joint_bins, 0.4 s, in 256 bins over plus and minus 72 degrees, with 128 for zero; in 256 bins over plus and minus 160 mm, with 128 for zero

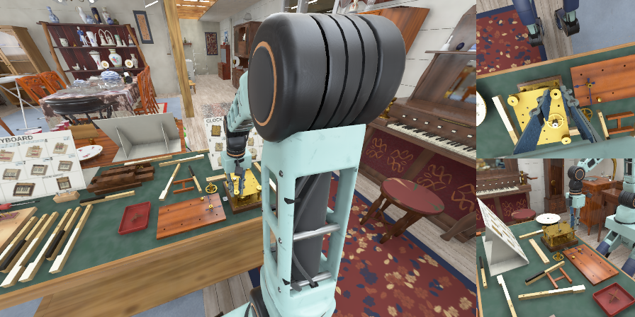R joints 3 9 -6 116 1 56 -9, 422 -56 125, 0 0 -100, 0 100 0, 25. Torso joints 230. Base. Camera 2 103 602, 76 -30 -58, -37 -93 0

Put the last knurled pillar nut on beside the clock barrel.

128 129 128 128 128 127 128 26 128 128 128 128
